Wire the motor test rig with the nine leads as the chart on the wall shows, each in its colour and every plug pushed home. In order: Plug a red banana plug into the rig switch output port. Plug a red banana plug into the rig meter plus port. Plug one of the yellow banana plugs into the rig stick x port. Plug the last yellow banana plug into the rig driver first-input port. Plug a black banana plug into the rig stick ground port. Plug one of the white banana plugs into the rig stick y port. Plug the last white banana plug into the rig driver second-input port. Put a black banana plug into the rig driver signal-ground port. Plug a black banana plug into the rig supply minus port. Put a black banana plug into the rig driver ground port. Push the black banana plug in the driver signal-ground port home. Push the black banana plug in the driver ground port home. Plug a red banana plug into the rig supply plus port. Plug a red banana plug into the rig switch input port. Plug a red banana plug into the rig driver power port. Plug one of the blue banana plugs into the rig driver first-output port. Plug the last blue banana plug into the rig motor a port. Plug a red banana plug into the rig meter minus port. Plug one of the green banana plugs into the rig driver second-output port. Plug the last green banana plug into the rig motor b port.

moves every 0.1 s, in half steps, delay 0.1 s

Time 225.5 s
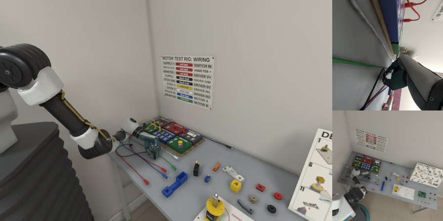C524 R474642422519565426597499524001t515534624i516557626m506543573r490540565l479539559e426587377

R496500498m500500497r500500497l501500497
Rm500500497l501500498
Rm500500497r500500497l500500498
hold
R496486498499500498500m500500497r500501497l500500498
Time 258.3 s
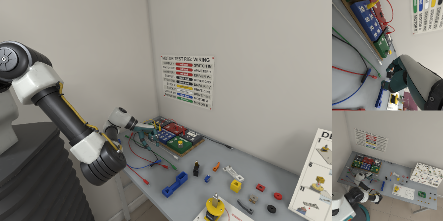C524 R475620412535582455579500561018t515524624i515570626m506543574r490540566l478539559e449577340

hold
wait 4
R497498503
hold
hold
hold
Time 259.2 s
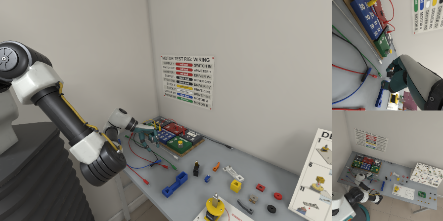C524 R475620412535582455579500561018t515524624i515570626m506543574r490540566l478539559e449577339

R505508503500490497500
R511516504503478495500
R511518501504468492500
R506510501505464491500
R502506499505462491500
R499504498504462492500
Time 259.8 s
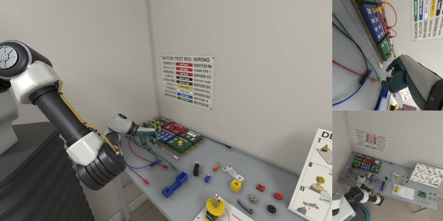C524 R478623412546581464567495574018t515524624i515570626m506543574r490540566l478539559e451574333

R499504498502462490500
R499504498502462490500
R497504497501462489500
R497504497500462490500
R499504498500462490500
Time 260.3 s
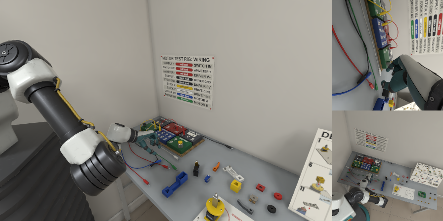C524 R479625412561577483539489591018t515524624i515570626m506543574r490540566l478539559e455566323

R499504498498462491500
R499504498497462490500
R499504498496462488500
R499504498494462489500
R499504498494462489500
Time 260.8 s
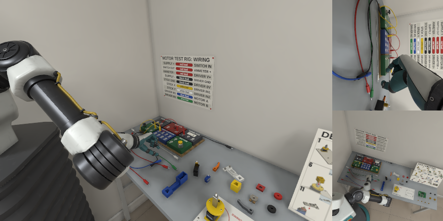C524 R479626412570571503507489599018t515524624i515570626m506543574r490540566l478539559e462556319

R500508500491462489500
R500510500491464489500
R500518500491468492500
R502524499491472495500
R500518500493482498500
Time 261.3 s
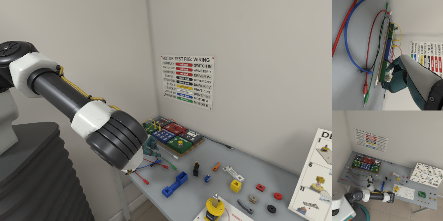C524 R480630412572565522474497596018t515524624i515570626m506543574r490540566l478539559e471545322

hold
hold
hold
hold
R498514504t500504500i500496500
R498532504
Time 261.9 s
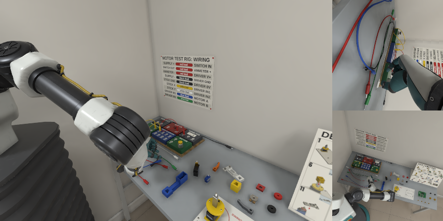C524 R480631412572566524468500595018t515524624i515570626m506543574r490540566l478539559e472545323

R498542504t500504500i500496500
R498538504t500504500i500495500
R498528504t500504500
R498522501t500504500i500495500
R498512501t500504500i500495500
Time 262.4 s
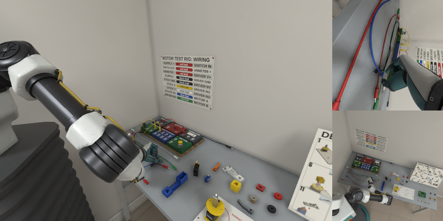C524 R480640413572565524468500595009t515530624i515564626m506543574r490540566l478539559e464554321

R498508501t500504500i501495500
Rt500504500i501495500
Rt500502500i501496500
Rt501504499i501494498m500500499
Rt501510497i502489496m500500497r500500497l501500498
